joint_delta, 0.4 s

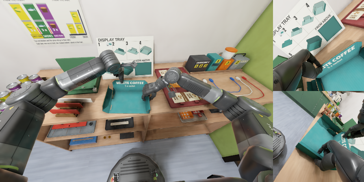R joints 66 45 -65 103 90 -66 -35, 453 -114 21, 5 -1 -100, 10 99 -1, 3, tips 15 38 123, 17 65 125, 6 45 63, -10 43 56, -22 41 51. L joints 83 24 -73 93 49 -84 59, 566 47 94, -3 0 -100, -99 10 3, 0, tips 15 -39 124, 17 -50 125, 6 -45 62, -10 -43 56, -22 -42 51. Torso joints 258. Base. Head -5 44. Camera 108 -8 496, 67 -6 -74, -9 -100 1

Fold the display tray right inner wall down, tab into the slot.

R477522512497549542446498t503529486i502476491m500500501r500500500l501499501 L495499496499500502500500t504471485i507531482m500501501r500500500l500500500 B500500500
